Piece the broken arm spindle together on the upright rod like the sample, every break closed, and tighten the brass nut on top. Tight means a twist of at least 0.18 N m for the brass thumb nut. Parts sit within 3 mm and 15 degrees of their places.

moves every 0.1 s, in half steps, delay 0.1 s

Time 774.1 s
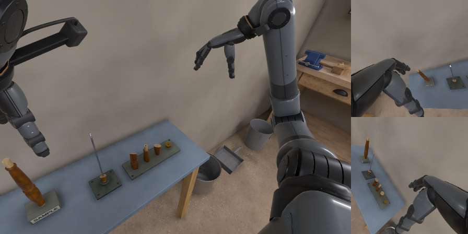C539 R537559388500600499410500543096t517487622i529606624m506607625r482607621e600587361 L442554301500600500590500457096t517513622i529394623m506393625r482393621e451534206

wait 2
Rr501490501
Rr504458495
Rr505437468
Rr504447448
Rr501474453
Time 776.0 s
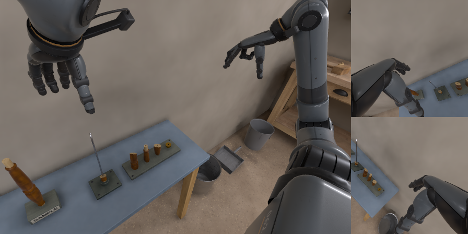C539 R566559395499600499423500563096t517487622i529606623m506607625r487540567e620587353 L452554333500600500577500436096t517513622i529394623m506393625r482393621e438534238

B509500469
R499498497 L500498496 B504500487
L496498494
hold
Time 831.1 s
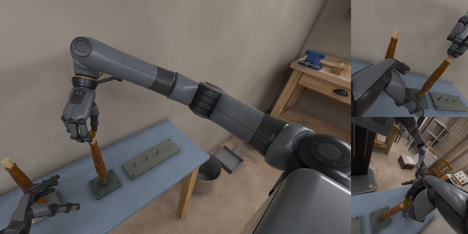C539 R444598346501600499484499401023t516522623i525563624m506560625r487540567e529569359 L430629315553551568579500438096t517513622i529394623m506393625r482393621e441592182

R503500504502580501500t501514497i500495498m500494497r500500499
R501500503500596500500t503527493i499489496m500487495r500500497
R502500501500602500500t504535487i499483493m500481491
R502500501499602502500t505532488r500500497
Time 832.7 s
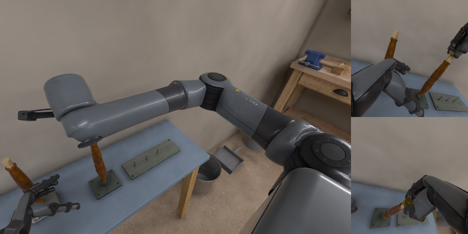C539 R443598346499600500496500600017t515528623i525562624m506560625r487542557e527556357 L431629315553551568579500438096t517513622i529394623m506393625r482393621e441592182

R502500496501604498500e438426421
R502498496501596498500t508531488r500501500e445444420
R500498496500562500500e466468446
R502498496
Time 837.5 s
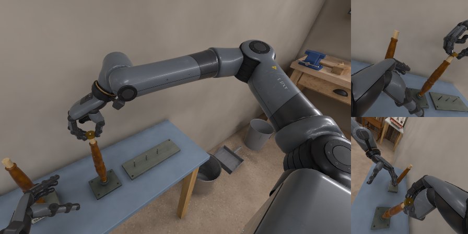C539 R444598345501600499401501484017t515529623i525562623m506564623r487540559e555540368 L430629315553551568579500438096t517513622i529394623m506393625r482393621e441592182

R496498503501544503500
R496498503500544500500i499488496m500484493r500501499
R498498504500544500500
R498498504500544500500
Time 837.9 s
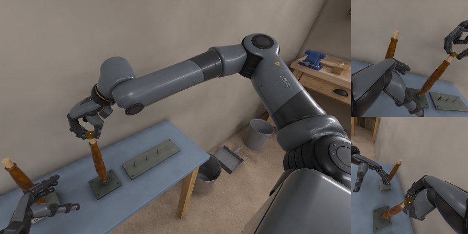C539 R444598345500600499401500511017t515529623i525562623m506564624r487542557e555537367 L430629315553551568579500439096t517513622i529394623m506393625r482393621e441592182

R498498504500542500500
R498498504500542500500e481486489
R498498504502544501500
R500498504502544501500
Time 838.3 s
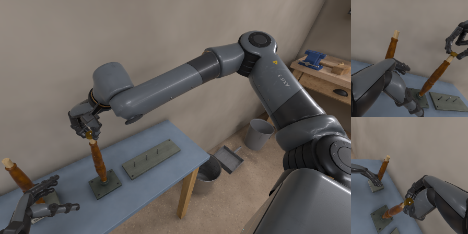C539 R444598345500600499410500545017t515529623i525562623m506564624r487542557e551535364 L430629315553551568579500439096t517513622i529394623m506393625r482393621e441592182

R500498504500544500500t508533486r500501500
R500498504500544500500
R503498504500542500500
R503498504500542500500e470488479
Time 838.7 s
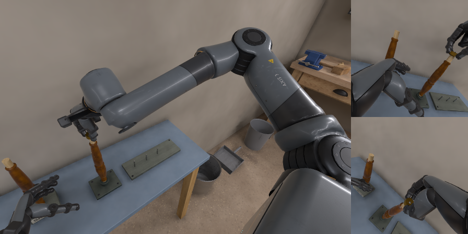C539 R443598345499600499429500570017t516529623i525562623m506564624r486543557e545534362 L430629315553551568579500439096t517513622i529394623m506393625r482393621e441592182

R501498503501542498500
R502496501501536498500
R504498502500526500500
R503498504500516500500
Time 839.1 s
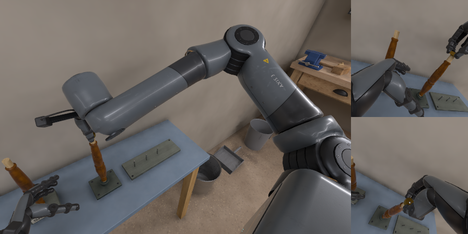C539 R443598345500600500449500586017t517530623i525562624m506564624r486543557e540532358 L430629315553551568579500439096t517513622i529394623m506393625r482393621e441592182

R504498502500514500500 L504498502
R504498502500514500500
R504498502500514500500
R504498502500514500500
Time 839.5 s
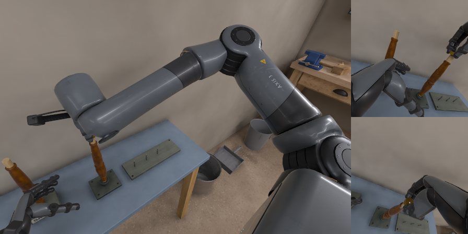C539 R443598345499600499460500592017t517530623i525562624m506564624r486543557e538532357 L430629315553551568579500438096t517513622i529394623m506393625r482393621e441592182

R504498502500516500500
R504498502500516500500t504532487m500483492
R504498502501514498500
R504498502501514498500
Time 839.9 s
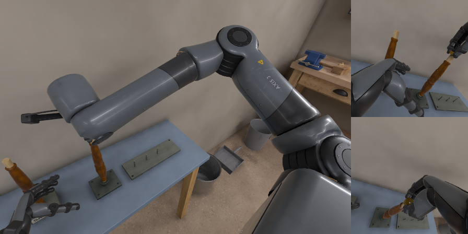C539 R443598345499600500469500595017t517530623i525562624m506564624r486543557e536533355 L430629315553551568579500438096t517513622i529394623m506393625r482393621e441592182

R504498502500514500500
R504498502500522500500e485494486
R504498502500534500500
R504498502500540500500
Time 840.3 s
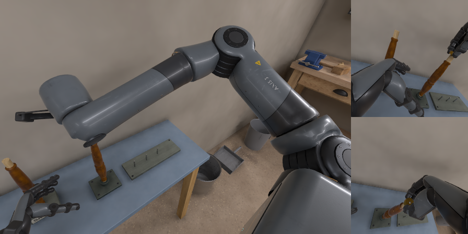C539 R443598346499600500484500599017t516530623i525562624m506564624r486543557e531532352 L430629315553551568579500438096t517513622i529394623m506393625r482393621e441592182

R505498503500542500500
R505498503500542500500
R505498503501542498500
R505498503501542498500e471504473
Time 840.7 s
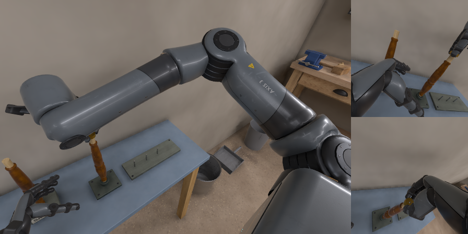C539 R443598346499600500515500599017t516529623i525562624m506564624r486543557e525534348 L430629315553551568579500439096t517513622i529394623m506393625r482393621e441592182

R506498501500544500500e473492465
R506500501500544500500e473482456
R506500501498542499500e473480451
R507498499498536499500t509533486i499489496m500482491e478486458
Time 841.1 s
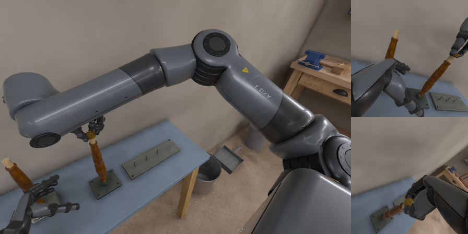C539 R442598346499600501541500591017t514529623i525561623m506564624r486543557e521532341 L430629315553551568579500439096t517513622i529394623m506393625r482393621e441592182

R507498499500524500500
R504498500500498500500
Rt513533486
R504498500
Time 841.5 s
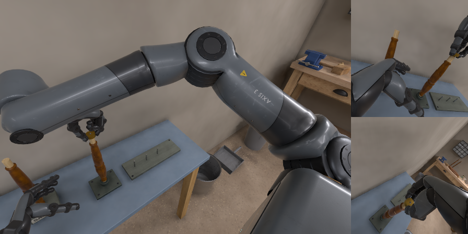C539 R442598347499600501554500584017t511530623i525561623m506564624r486543557e518531336 L430629315553551568579500438096t517513622i529394623m506393625r482393621e441592182

hold
hold
R504498500500500500500t510529489i499490497m500485493
R504498500500498500500t504512497i500496499m500493498
Rt499500500i500501500m500501500
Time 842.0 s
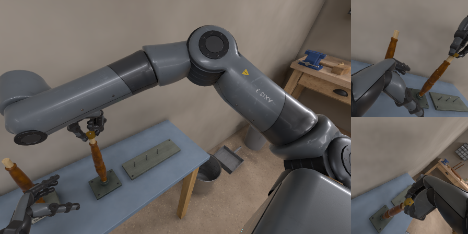C539 R442598346499600501551500586017t513529623i525562624m506564623r486543557e518530336 L430629315553551568579500438096t517513622i529394623m506393625r482393621e441592182

R502496501498498499500t500499500
R503488499498492499500t500499500i500502500m500502500
R503478499500486500500t501499500i500502500m500502500
R503466499500480500500t501496500i500504500m500504500
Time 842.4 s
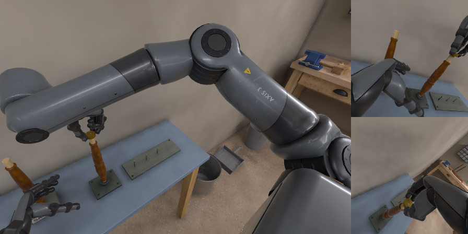C539 R443596347499600500548500588023t513526623i525565624m506566624r486543557e519530337 L430629315553551568579500438096t517513622i529394623m506393625r482393621e441592182

R502458496500474500500t502490499i501511500m500510500r500498504
R508454488500468500500t503486500i501516501m500515501r500497507
R519456478500464500500t503483500i502519501m500519501
R528464469499464502500t502485500i501516500m500516500r500499506
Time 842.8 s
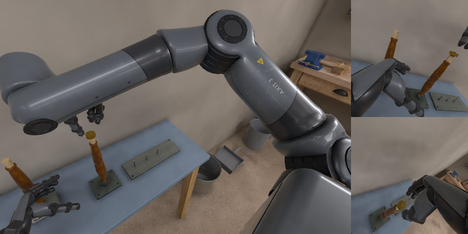C539 R444588345499600500528500596045t515516623i526577625m506578625r487541562e524524339 L430629315553551568579500438096t517513622i529394623m506393625r482393621e441592182

R536472462499466502500t501490500m500509500
R535480464500470500500
R530482466501474498500i500501500r500500501
R523484471499480497500r500500501
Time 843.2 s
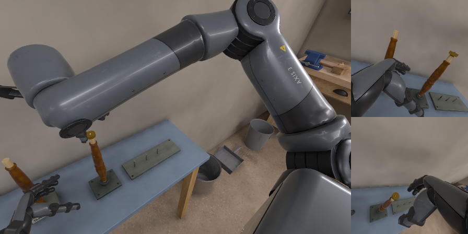C539 R451582337498600500504500600070t517504623i528590624m506590625r487540566e535517343 L431629315553551568579500438096t517513622i529394623m506393625r482393621e441592182

R518486477498484499500
hold
R504498497500498500500
hold
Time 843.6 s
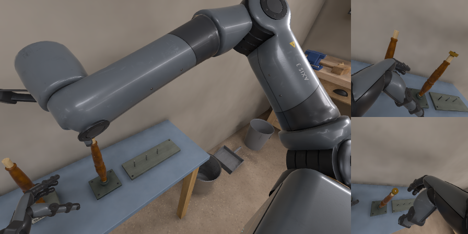C539 R454579333499600500494500600070t517503623i528590625m506590625r487540567e539515345 L431629315553551568579500438096t517513622i529394623m506393625r482393621e441592182

hold
hold
hold
hold
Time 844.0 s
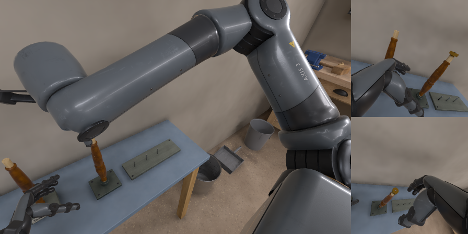C539 R454580333499600500494500600070t517503623i528590625m506590625r487540567e539515345 L430629315553551568579500438096t517513622i529394623m506393625r482393621e441592182

hold
hold
hold
hold
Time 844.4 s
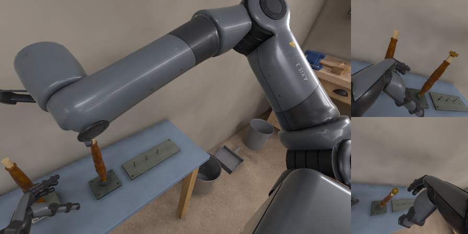C539 R454580333499600500494500600070t517503623i528590625m506590625r487540567e539515345 L430629315553551568579500438096t517513622i529394623m506393625r482393621e441592182

hold
hold
hold
hold
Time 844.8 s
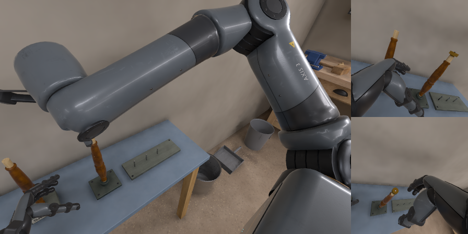C539 R454580333499600500494500600070t517503623i528590625m506590625r487540567e539515345 L431629315553551568579500438096t517513622i529394623m506393625r482393621e441592182

done
